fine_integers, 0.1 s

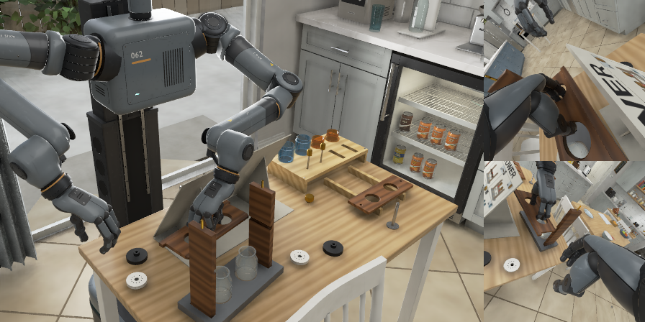R 441 -377 242, 0 0 -100, 78 62 0, 41, tips 17 18 124, 26 75 125, 6 76 125, -15 76 121. L 493 -109 166, 4 7 -100, -13 99 6, 52, tips 16 -12 123, 27 -81 124, 6 -81 125, -14 -43 56. Base. Camera 1259 -703 937, -64 58 -51, 66 75 3
44074,-37716,24175,-13648,-28295,55,4131,1696,1775,12366,2613,7543,12462,560,7568,12478,-1519,7604,12092,49299,-10905,16625,-2039,30935,1001,5224,1650,-1233,12345,2665,-8087,12449,560,-8128,12468,-1358,-4302,5623,0,0,0

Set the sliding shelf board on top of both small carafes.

44068,-37713,24181,-13648,-28296,54,4179,1706,1756,12351,2594,7534,12460,560,7573,12474,-1511,7616,12093,49450,-10957,16710,-1768,30948,998,3771,1813,-3428,12039,2577,-7004,12343,560,-6954,12240,-1350,-4311,5626,-2,0,-3
